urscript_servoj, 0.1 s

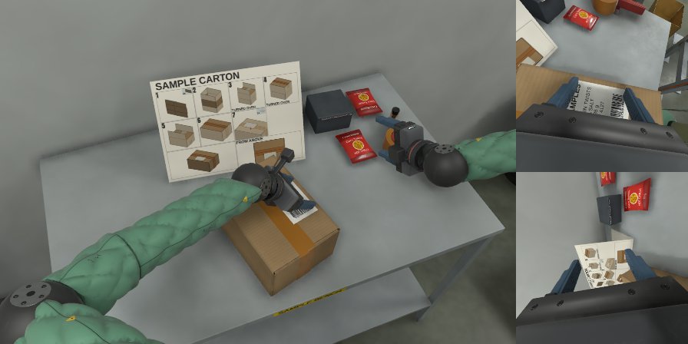R joints 67 54 -98 124 -2 -67 4, 748 -201 269, 88 4 -47, -47 -2 -88, 80. L joints 69 40 -100 100 -88 29 -31, 746 18 155, 13 -69 -71, -98 -19 1, 82. Torso joints 861. Base. Camera 184 385 1110, 55 -25 -80, -39 -92 2
servoj([1.1702, 0.9472, -1.7105, 2.1566, -0.0375, -1.1646, 0.0721]) # right
rq_move(69) # right
servoj([1.2095, 0.7068, -1.7429, 1.7393, -1.5365, 0.4980, -0.5402]) # left
rq_move(64) # left
set_torso([0.861])
set_base([0.000, 0.000, 0.0000])

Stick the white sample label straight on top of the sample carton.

servoj([1.1699, 0.9480, -1.7106, 2.1586, -0.0389, -1.1661, 0.0725]) # right
servoj([1.2132, 0.7307, -1.7392, 1.7590, -1.5301, 0.5067, -0.5462]) # left
set_base([0.000, 0.000, -0.0001])
